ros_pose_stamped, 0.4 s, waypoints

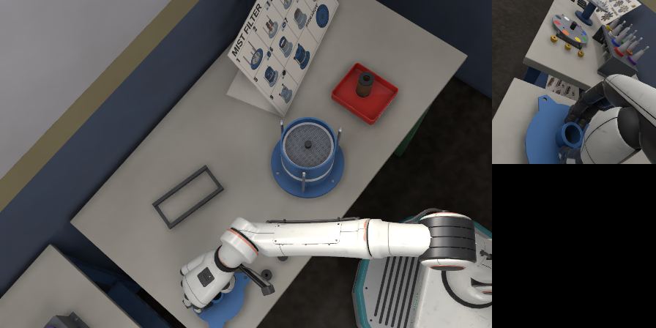R 706 252 910, -1 0 -100, 64 77 0, 35, tips 21 38 176, 34 95 178, 9 94 177, -15 61 79, -31 60 72. Camera 474 298 2308, 18 -27 -95, -95 -29 -9
pose: {position: {x: 0.7064, y: 0.2521, z: 0.9103}, orientation: {x: -0.342, y: -0.940, z: -0.001, w: 0.003}}
gripper: {position: 0.0347}
thumb: {thumb_x: 0.0211, thumb_y: 0.0381, thumb_z: 0.1763}
index: {index_x: 0.0341, index_y: 0.0946, index_z: 0.1781}
middle: {middle_x: 0.0090, middle_y: 0.0936, middle_z: 0.1773}
ring: {ring_x: -0.0147, ring_y: 0.0613, ring_z: 0.0793}
little: {little_x: -0.0314, little_y: 0.0600, little_z: 0.0722}

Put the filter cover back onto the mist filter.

pose: {position: {x: 0.7008, y: 0.2364, z: 1.0086}, orientation: {x: -0.347, y: -0.938, z: -0.001, w: 0.003}}
gripper: {position: 0.0202}
thumb: {thumb_x: 0.0239, thumb_y: 0.0630, thumb_z: 0.1693}
index: {index_x: 0.0316, index_y: 0.0818, index_z: 0.1741}
middle: {middle_x: 0.0086, middle_y: 0.0828, middle_z: 0.1734}
ring: {ring_x: -0.0150, ring_y: 0.0618, ring_z: 0.0789}
little: {little_x: -0.0308, little_y: 0.0599, little_z: 0.0722}
